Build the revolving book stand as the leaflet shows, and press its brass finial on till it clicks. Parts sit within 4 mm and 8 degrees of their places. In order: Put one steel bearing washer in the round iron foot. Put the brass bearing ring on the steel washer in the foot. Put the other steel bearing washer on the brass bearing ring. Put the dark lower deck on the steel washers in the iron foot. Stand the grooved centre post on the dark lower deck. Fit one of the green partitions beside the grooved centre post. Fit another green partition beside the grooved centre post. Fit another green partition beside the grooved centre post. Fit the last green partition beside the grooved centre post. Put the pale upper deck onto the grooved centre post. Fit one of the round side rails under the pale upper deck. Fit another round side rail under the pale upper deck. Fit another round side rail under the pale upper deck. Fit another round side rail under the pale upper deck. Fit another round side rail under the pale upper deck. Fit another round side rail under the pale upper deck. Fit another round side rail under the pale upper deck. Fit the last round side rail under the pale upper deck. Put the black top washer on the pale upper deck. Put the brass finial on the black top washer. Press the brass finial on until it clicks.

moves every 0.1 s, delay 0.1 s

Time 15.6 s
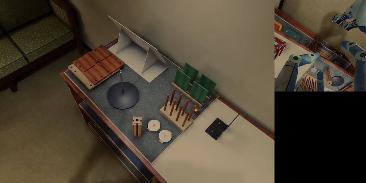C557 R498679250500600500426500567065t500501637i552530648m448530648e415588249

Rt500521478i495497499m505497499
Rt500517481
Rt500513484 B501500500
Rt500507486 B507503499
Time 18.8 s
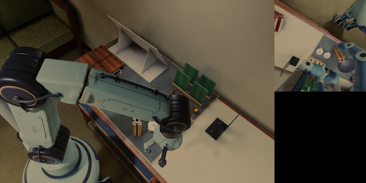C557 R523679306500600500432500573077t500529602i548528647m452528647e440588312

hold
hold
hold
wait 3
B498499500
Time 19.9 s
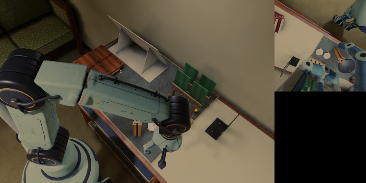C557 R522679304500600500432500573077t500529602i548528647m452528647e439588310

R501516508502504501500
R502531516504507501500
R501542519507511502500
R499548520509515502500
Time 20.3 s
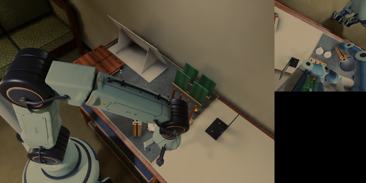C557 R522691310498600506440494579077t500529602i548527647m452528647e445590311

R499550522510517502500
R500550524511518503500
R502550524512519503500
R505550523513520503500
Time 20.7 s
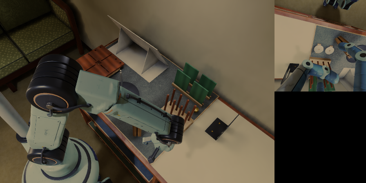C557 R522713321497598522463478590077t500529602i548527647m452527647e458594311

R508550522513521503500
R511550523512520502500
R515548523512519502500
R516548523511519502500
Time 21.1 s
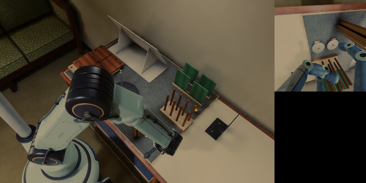C557 R526732330501593537488463592077t500529602i548527647m452527647e471601311

R517547523510517502500
R517544522509515501500
R515536519507512501500
R512525513505507500500
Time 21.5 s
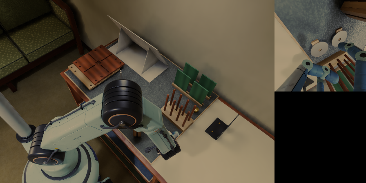C557 R533751340507587548512452587077t500529602i548527647m452527647e489616312

R506513507503504499500
R502504502
hold
hold
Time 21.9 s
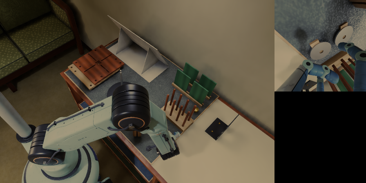C557 R535756342510586550516449584077t500529602i548527647m452527647e494622313

R501510498
R500519497
R500520497
R500515499
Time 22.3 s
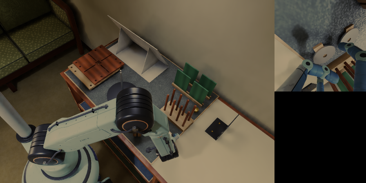C557 R535762342510586551516449584077t500529602i548527647m452527647e497627313

R500509500
hold
hold
hold
Ri492495500m508495500
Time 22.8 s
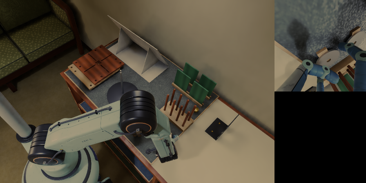C557 R535765341510586550516449584077t500529602i548527647m452527647e499629313

Ri493496500m507496500
Ri494496500m506496500
Ri495497501m505497501
Ri495497501m505497501
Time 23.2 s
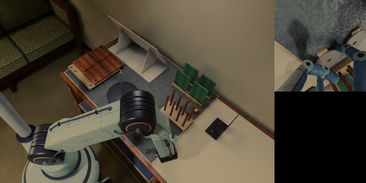C557 R535765342510586550516449584066t500529602i541523647m459523647e499629313

Ri495498501m505497501
Ri493497500m506497500
Rm507497500
R500500500
Rm506499499
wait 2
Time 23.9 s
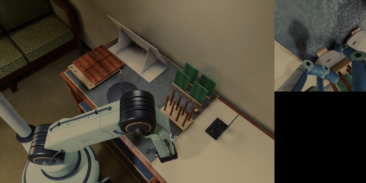C557 R535764342510586551516448584062t500529602i539522648m462521648e499629313

R500493500
R499484501
R495478507500498500500
R491475515500496500500
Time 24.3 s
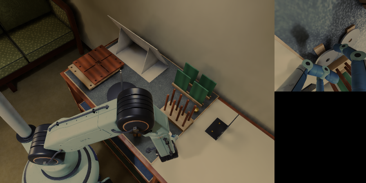C557 R534759343510586551515449584061t500529602i539520648m462521648e495624314

R486471525500493501500
R481468533500489501500
R479467536500486500500
R479466538500485500500
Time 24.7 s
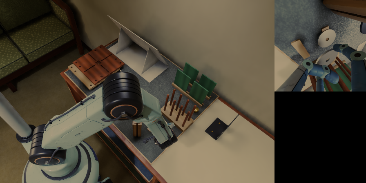C557 R527745356502586551503449586061t500529602i539520648m462521648e485614321

R478466537501484501500
R478466536501482501500
R477466536500481500500
R477467536500481500500
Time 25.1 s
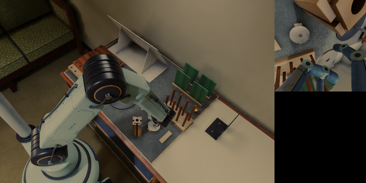C557 R518733370491586550484449584061t500529602i539520648m462521648e477608326

R475466536501481501500
R474467534501481501500
R473467533500482501500
R471467533500482501500
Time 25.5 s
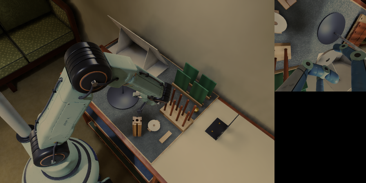C557 R505716387475586544458449575061t500529602i539520648m462521648e464601332

R470468533501483500500
R469470533501484500500
R468473533500485501500
R468476532500487501500
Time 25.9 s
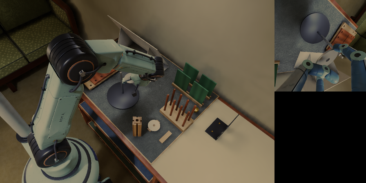C557 R493705399467586538443449565061t500529602i539520648m462521648e458598335

R472483527501490501500
R479490521501493501500
R489496511
hold
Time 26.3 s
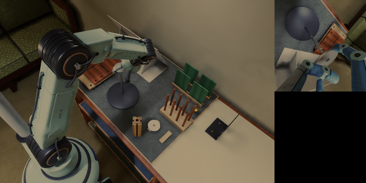C557 R482698410461586533435449556061t500529602i539520648m462521648e452597338

hold
hold
R501509502503500504500
R501517503505500507500
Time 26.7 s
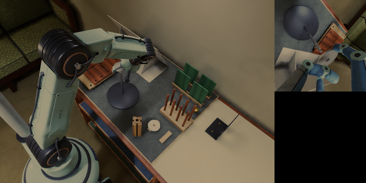C557 R481700410459584535436446555061t500529602i539520648m462521648e454598339

R502519502504500506500
R501517501503500504500
R499516500
R499515500
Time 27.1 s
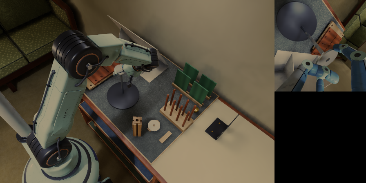C557 R482707411454580538440440553061t500529602i539520648m462521648e459602343

R500514500
R501516500
R501524500
R500532500
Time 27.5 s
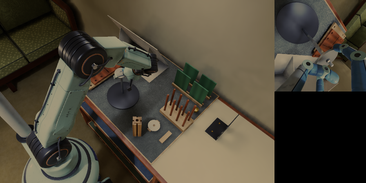C557 R482714411454580538440440553061t500529602i539520648m462521648e461604344

R500537500
R500540500
R500541500
R500541500
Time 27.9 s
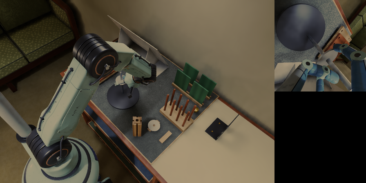C557 R482731411454580538440440553061t500529602i539520648m462521648e468611350

R500541500
R500541500
R500538500
R501531500
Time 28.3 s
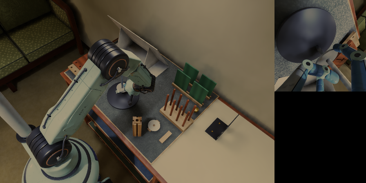C557 R481749411454580538440440553061t500529602i539520648m462521648e475622357

R500523500
R500516500
R500508500
hold
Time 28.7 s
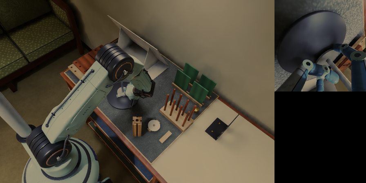C557 R481758411454580538440440553061t500529602i539520648m462521648e479630360

hold
hold
hold
Ri508505500m492504500
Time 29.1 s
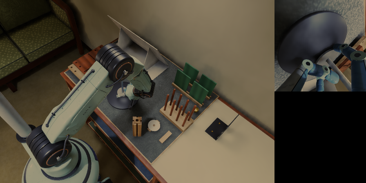C557 R482758411454580538440440553061t500529602i539520648m462521648e479630361

Rm492505500
Ri508505500m492505500
Ri505504499m494504499
Ri502502499m497502499
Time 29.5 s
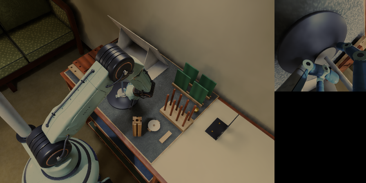C557 R482758411454580538440440553074t500529602i547525648m454526648e479630361

Ri500502499
Ri499501499m500501499
hold
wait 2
R510490492
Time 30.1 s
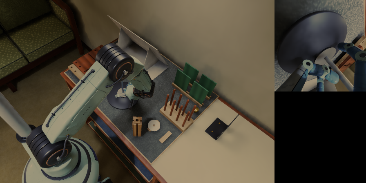C557 R482758411454580538440440553075t500529602i547527647m453527647e479630361

R521479486499500500500
R527470493496502501500
R529464508491505502500
R527461522485508503500
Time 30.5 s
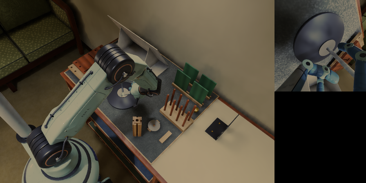C557 R491748408454581536442442557076t500529602i547527647m453527647e480626356

R522463533481511503500
R512471542479515501500
R500480548479518498500
R486491550479521495500
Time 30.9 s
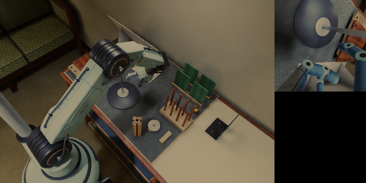C557 R498733426459589518458464583076t500529602i547527647m453527647e474627363

R476500550480523493500
R471506548483525491500
R470509545487527488500
R469510543490528487500
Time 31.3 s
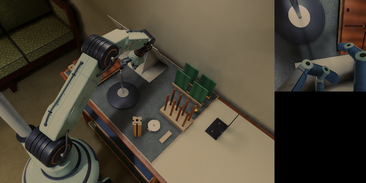C557 R488734444473596506484489598076t500529602i547527647m453527647e466632374

R469511542494528486500
R469512542498529486500
R469511541502529486500
R467512542505529487500
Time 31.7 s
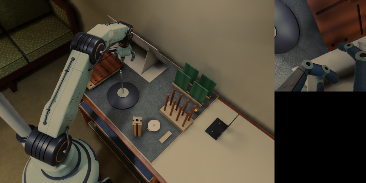C557 R474740464498600506530495595076t500529602i547527647m453527647e449639387

R467513542508528488500
R467514542511527490500
R469513541512524492500
R474511534511518494500
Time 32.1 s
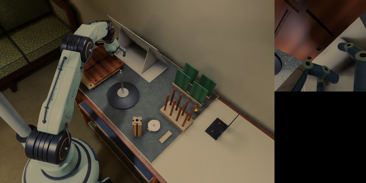C557 R460745483517597516562477575076t500529602i547527647m453527647e436648394

R481509525509512497500
R490505513505506499500
hold
hold
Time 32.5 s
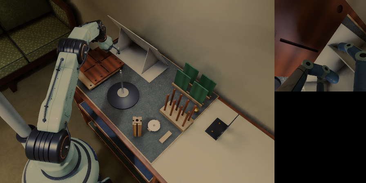C557 R455748490522595521569469565076t500529602i547527647m453527647e432653397

hold
R502512502
R503523502500501500500
R499521498
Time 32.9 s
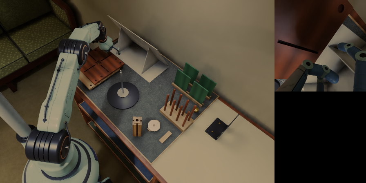C557 R455751490522595521569469565076t500529602i547527647m453527647e432655397

R493510493
R486504487
R482501484
R479500481
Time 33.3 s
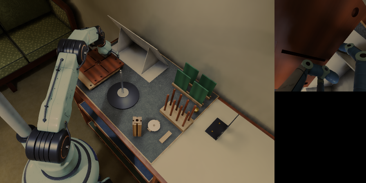C557 R451756485523595521570469565077t500529602i547529647m453529647e430652397

R477500478i501497499m500497500
R475500477i501495499m500495500
R476500477i501493499m501493500
R478500479i500494499m501493500
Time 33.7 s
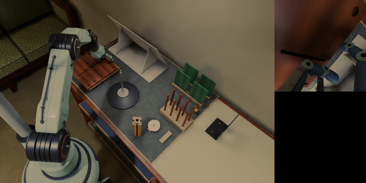C557 R442756477523595521570469565076t500529602i547527646m453527647e427644394

R481500483
R489500490
hold
hold
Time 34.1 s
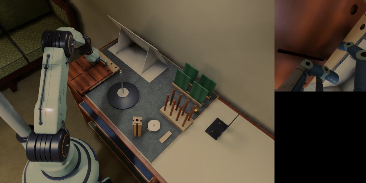C557 R436756471523595521570469565073t500529602i548523646m453523647e423638392

R500500500
R500498500
R502485501i499508502m500508500
R506471502i497512502m500512499
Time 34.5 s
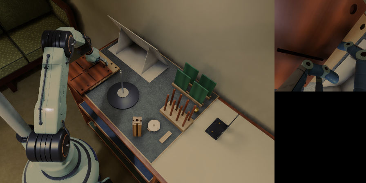C557 R436755471522595521570469565073t500529602i548523646m453523647e423638392

R515461500502505501500i499508502m499509500
R523457498504510501500i500499500m499500500
R528455497506514502500i501495499m499496500
R529456497506516502500m500495500
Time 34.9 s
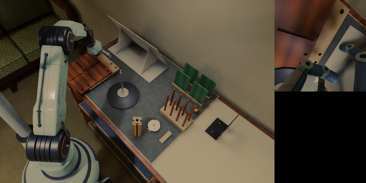C557 R445735471523594524578467553077t500529602i546529647m453530646e427626384

R528456497507518503500
R529456497508519503500i500499500
R530457497508520503500
R531459498508521503500
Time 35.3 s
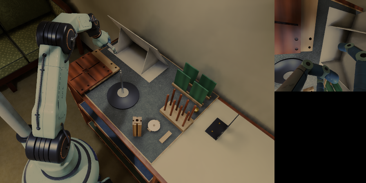C557 R456718470526593527589467530076t500529602i547528647m453527646e431619378

R533459501510521503500
R534461502510521504500
R536463503510522504500
R538465505510522504500
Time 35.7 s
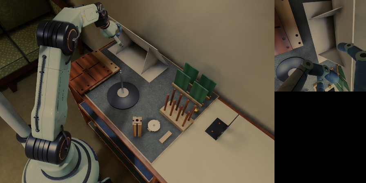C557 R473699471530590531595472490076t500529602i547527647m453527646e436612371

R541469507510521504500
R543474509510520504500
R546478511511519503500
R547483511511518503500
